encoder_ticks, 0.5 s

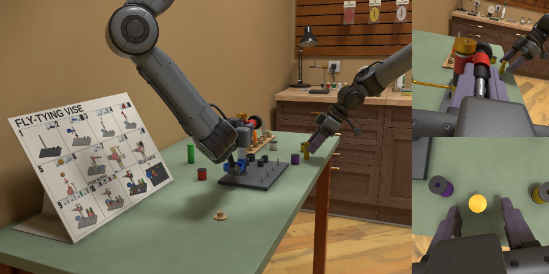R joints -6 44 -43 92 -25 -15 17, 308 -180 46, 29 50 -82, 87 -50 0, 55. L joints -8 44 -89 85 60 36 35, 188 120 167, 71 -70 0, -70 -71 0, 19. Torso joints 707. Base. Camera -839 594 424, 92 -32 -24, -33 -94 -3
1976,2543,1558,3095,1769,1881,2242,55,1960,2546,1030,3021,2731,2459,2451,19,707,0,0,2048

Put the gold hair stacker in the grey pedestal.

1985,2526,1551,3074,1772,1882,2233,32,1958,2547,1031,3021,2733,2459,2452,0,707,0,0,2048
